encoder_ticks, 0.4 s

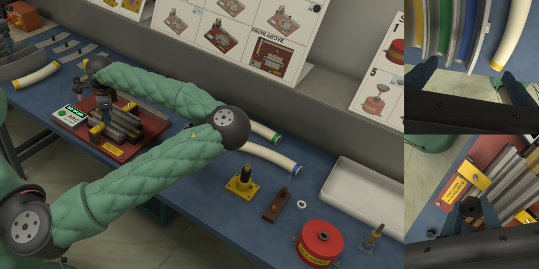R joints 119 32 -96 128 -65 83 -52, 504 6 131, 0 -1 -100, 57 82 0, 31. L joints -54 86 81 114 99 -116 22, 507 652 166, 0 0 -100, 0 -100 0, 110. Torso joints 472. Camera -112 -808 992, 62 40 -68, 60 -79 8
3402,2409,955,3506,1306,2990,1460,31,1435,3027,2974,3345,3179,732,2303,110,472

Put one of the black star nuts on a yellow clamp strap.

3394,2370,969,3507,1308,2977,1438,0,1435,3028,2974,3346,3179,732,2304,110,473
